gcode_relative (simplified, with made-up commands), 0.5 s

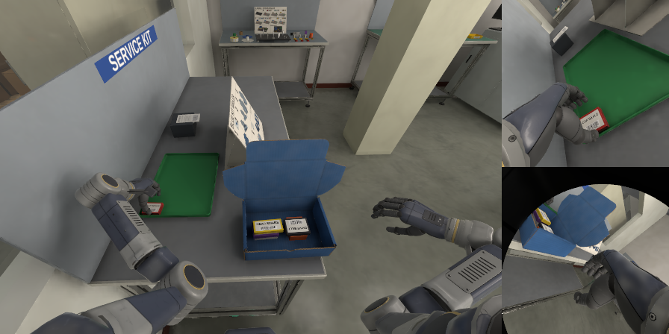R 401 -414 938, 41 27 -87, 57 67 48, 44, tips 15 18 125, 21 76 126, 4 77 126, -13 77 122, -27 79 109. L 541 322 891, 0 0 -100, -100 6 0, 62, tips 15 -8 125, 21 -85 126, 4 -85 125, -13 -85 122, -27 -87 109. Base. Camera 115 -5 1475, 71 -3 -71, -5 -100 0

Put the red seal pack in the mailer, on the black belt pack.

T1 G91 G1 X0.0 Y0.0 Z0.0 A0.0 B0.0 C0.0 S43.8
T2 G91 G1 X-0.1 Y-2.1 Z-4.9 A0.0 B0.0 C0.0 S62.0
